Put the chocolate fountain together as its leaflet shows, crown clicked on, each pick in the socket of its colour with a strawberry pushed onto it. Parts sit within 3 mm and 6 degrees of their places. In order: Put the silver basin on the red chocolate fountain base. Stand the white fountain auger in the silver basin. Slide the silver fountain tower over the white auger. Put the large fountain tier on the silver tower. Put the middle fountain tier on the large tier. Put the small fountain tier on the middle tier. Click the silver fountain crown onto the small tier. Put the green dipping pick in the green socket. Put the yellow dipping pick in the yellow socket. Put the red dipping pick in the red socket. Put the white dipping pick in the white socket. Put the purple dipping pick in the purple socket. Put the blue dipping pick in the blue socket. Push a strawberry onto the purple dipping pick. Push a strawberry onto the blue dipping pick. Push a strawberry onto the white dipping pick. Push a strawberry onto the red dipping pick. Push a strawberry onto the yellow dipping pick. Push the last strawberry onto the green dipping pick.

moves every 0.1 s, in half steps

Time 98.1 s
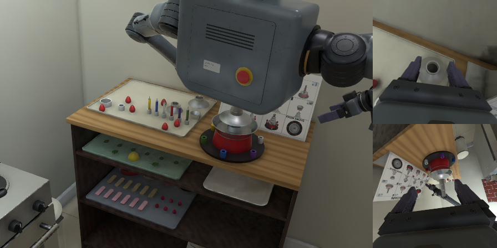C528 R628648550442564550435500424094e676553457 L524694690514564575598500482066e458600613

L500506502
L501510504
L502516509
L503520511
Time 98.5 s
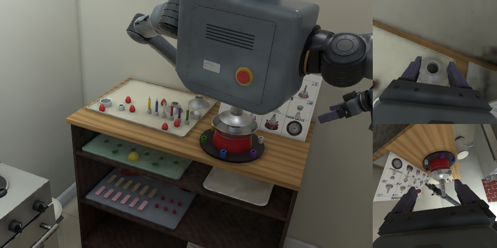C528 R628648550442564550435500424094e676553457 L525696691514564575598499482066e459601613

L501528513500500502500
L502534511
L502532507
L501526502
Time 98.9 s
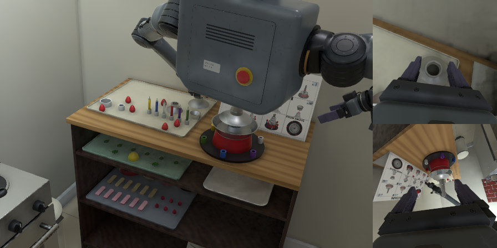C528 R628648550442564550435500424094e676553457 L525702694513564575598500482066e464605613

L498520500
L499514498
L498506500
hold
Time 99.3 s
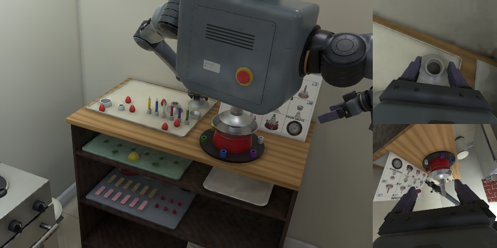C528 R628648550442564550435500424094e676553457 L525706693514564575598500482066e465607613

hold
L501500502500500500460
L503500503500500500460
L503500503500500500460
L500500500
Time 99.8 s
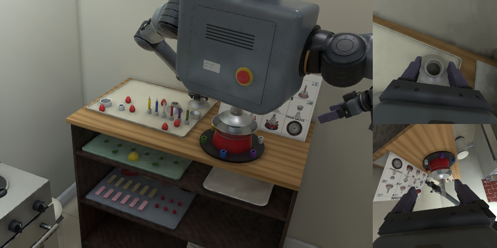C528 R628648550442564550435500424094e676553457 L525706694513564575598500482062e466607613

L500500500500500500460
L500500500500500500460
L500500500500500500490
L500500500502500500490
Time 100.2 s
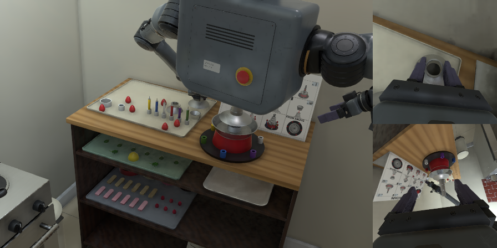C528 R628648550442564550435500424094e676553457 L525706694514564575598500482044e466607613

L500500500502500500490
hold
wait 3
R500496500 L500498500
R500488500e500488500 L500488500e502488500
